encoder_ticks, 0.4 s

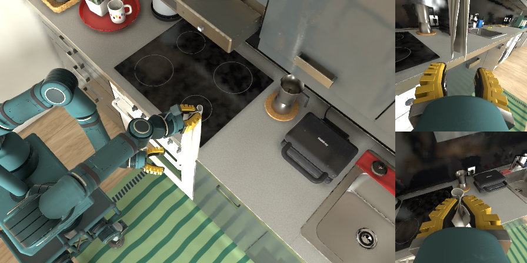R joints -42 -10 -43 117 72 -20 87, 559 -350 1283, 92 -20 -34, -21 -98 0, 0. L joints -39 64 8 117 4 -69 153, 458 -287 964, 70 -70 -14, -71 -70 -7, 52. Torso joints 98. Camera 170 -710 2226, 34 30 -89, 71 -71 3
1564,1934,1556,3379,2865,1819,3035,0,1603,2780,2138,3374,2099,1259,3791,52,98

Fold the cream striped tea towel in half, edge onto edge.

1564,1935,1556,3379,2865,1819,3035,0,1603,2780,2138,3374,2099,1259,3791,50,98
